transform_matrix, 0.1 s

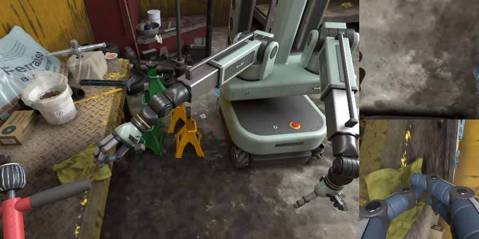R 514 -773 508, 48 -77 -41, 21 -35 91, 0, tips 0 -1 145, 12 -2 145, -12 5 147. L 566 -18 196, 0 0 -100, 0 -100 0, 126, tips 0 75 145, 12 -74 147, -12 -74 147. Camera 916 -546 1024, -73 3 -68, 8 100 -4
right matrix: 0.849 0.214 0.484 0.514 0.529 -0.349 -0.774 -0.773 0.003 0.912 -0.409 0.508; gripper: 0.000; thumb: 0.000 -0.001 0.145; index: 0.012 -0.002 0.145; middle: -0.012 0.005 0.147
left matrix: 1.000 0.000 0.000 0.566 0.000 -1.000 0.001 -0.018 0.000 -0.001 -1.000 0.196; gripper: 0.126; thumb: 0.000 0.075 0.145; index: 0.012 -0.074 0.147; middle: -0.012 -0.074 0.147

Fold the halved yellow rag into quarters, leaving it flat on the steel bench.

right matrix: 0.849 0.215 0.484 0.514 0.529 -0.348 -0.774 -0.766 0.002 0.913 -0.409 0.483; thumb: 0.000 0.019 0.132; index: 0.012 -0.014 0.138; middle: -0.012 -0.013 0.138
